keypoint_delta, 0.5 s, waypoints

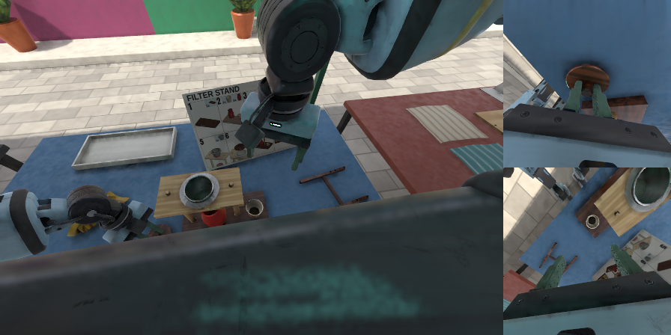R 43 273 212, 0 100 0, -94 0 34, 84. L -307 561 123, 32 94 -12, 35 0 94, 21. Base. Camera 596, 0 83 56, 100 0 0

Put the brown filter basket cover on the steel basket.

R500500500 L528314514495499472495499501 B500500500
